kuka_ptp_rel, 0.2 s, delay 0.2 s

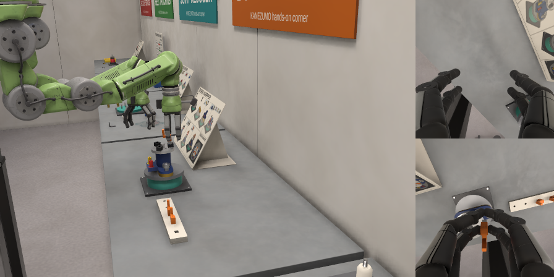R joints -19 3 74 31 128 137 -110, 538 -40 206, 0 -1 -100, -23 -97 1, 0, tips 19 -5 145, 18 5 145, -18 11 146, -18 -14 146. L joints 21 -21 74 55 127 140 -110, 455 339 158, 0 0 -100, 81 -58 0, 90, tips 18 53 147, 18 -53 147, -18 -52 147, -18 53 147. Torso joints 847. Base. Camera 304 -1471 645, 23 93 -30, 97 -25 -3

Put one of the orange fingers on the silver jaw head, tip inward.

R: PTP_REL {A1 -0.80, A2 1.54, A3 -3.43, A4 0.15, A5 2.11, A6 -3.14, A7 -0.84}
R: GRIP(0.5)
L: PTP_REL {A1 -0.04, A2 -0.12, A3 0.08, A4 0.08, A5 -0.05, A6 0.04, A7 0.01}
L: GRIP(90.2)
